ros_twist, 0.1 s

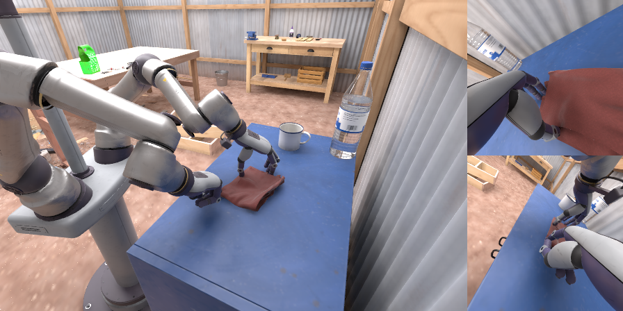R 520 -220 8, 3 3 -100, 55 84 4, 0, tips 36 86 104, 29 124 133, 6 27 83, -11 25 77. L 651 -61 18, -4 6 -100, -98 -21 2, 73, tips 17 -8 137, 27 -99 138, 5 -95 138, -15 -92 134. Camera 658 -655 463, -11 83 -54, 99 12 -2

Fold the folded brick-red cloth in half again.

right_twist: {linear: {x: 0.000, y: 0.000, z: 0.000}, angular: {x: 0.00, y: 0.00, z: 0.00}}
right_gripper: {position: 0.000}
right_thumb: {thumb_x: 0.000, thumb_y: 0.000, thumb_z: 0.000}
right_index: {index_x: 0.000, index_y: 0.000, index_z: 0.000}
right_middle: {middle_x: 0.000, middle_y: 0.000, middle_z: 0.000}
right_ring: {ring_x: 0.000, ring_y: 0.000, ring_z: 0.000}
left_twist: {linear: {x: 0.010, y: 0.003, z: 0.010}, angular: {x: -0.06, y: 0.24, z: 0.09}}
left_gripper: {position: 0.055}
left_thumb: {thumb_x: 0.000, thumb_y: -0.090, thumb_z: -0.010}
left_index: {index_x: -0.010, index_y: 0.050, index_z: 0.000}
left_middle: {middle_x: 0.000, middle_y: 0.030, middle_z: 0.000}
left_ring: {ring_x: 0.000, ring_y: 0.000, ring_z: 0.000}
